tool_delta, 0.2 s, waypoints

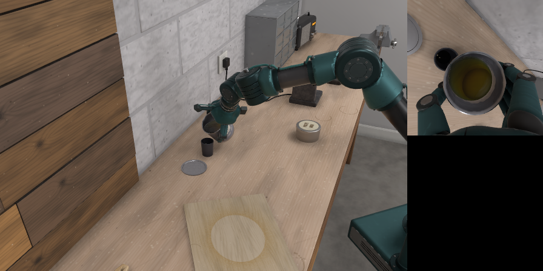R 34 707 1200, -19 84 51, -4 -53 85, 79, tips 0 -51 144, 35 40 146, 12 47 146, -12 47 146, -35 40 146. Camera 799, -2 53 85, 100 3 0

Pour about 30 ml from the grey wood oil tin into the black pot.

R500500500499499499486t500533495i500487498m500485499r500485499l500486498
